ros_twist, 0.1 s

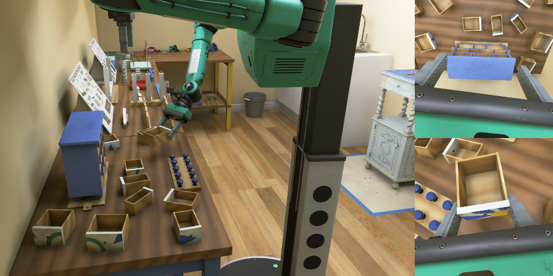R 410 -242 94, 56 53 -64, 69 -73 0, 68. L 500 -29 463, 0 0 -100, 0 100 0, 110. Base. Camera 343 1092 625, -7 -92 -39, -100 7 1

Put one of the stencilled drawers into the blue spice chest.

right_twist: {linear: {x: 0.053, y: 0.146, z: 0.058}, angular: {x: 0.04, y: 0.04, z: -0.39}}
right_gripper: {position: 0.058}
left_twist: {linear: {x: 0.000, y: 0.000, z: 0.000}, angular: {x: 0.00, y: 0.00, z: 0.00}}
left_gripper: {position: 0.110}
cmd_vel: {linear: {x: 0.000, y: 0.000}, angular: {z: 0.00}}
